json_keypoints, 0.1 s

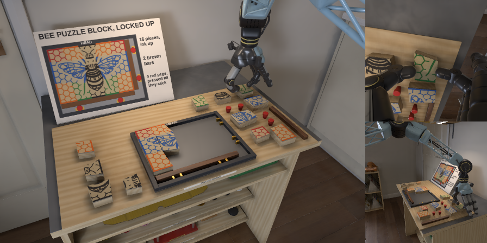R 778 -426 38, -1 -3 -100, -23 -97 3, 38, tips 0 -32 159, 30 99 175, 0 29 160, -30 108 171. Camera 263 371 591, 57 -54 -62, -68 -74 1
{"arm": {"points": [779.5, -421.7, 157.8, 785.0, -397.6, 36.9, 771.8, -453.6, 38.8], "thumb": [0.0, -32.2, 159.0], "index": [30.3, 98.9, 175.1], "middle": [0.0, 28.7, 160.5], "ring": [-30.3, 107.7, 170.5]}}

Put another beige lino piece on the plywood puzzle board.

{"arm": {"points": [778.4, -420.8, 154.4, 782.8, -404.4, 33.7, 772.9, -445.7, 35.2], "thumb": [0.0, -15.2, 150.7], "index": [30.3, 98.8, 175.2], "middle": [0.0, 2.9, 147.5], "ring": [-30.3, 107.9, 170.4]}}
